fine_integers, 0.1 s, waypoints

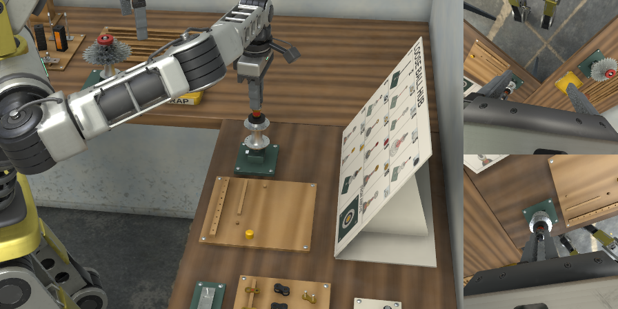R 533 -14 154, 0 0 -100, -63 -78 0, 14. L 319 121 324, 0 0 -100, 0 100 0, 110. Base. Camera 1 -1300 1046, 28 75 -60, 93 -36 -3
53313,-1388,15360,-29577,10502,-32,1420,31902,12121,32404,-4,31413,-4,11000,0,0,0

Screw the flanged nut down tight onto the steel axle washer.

53385,-1374,15361,-26195,17370,78,920,31919,12143,32386,-4,31416,-4,11000,-2,0,3
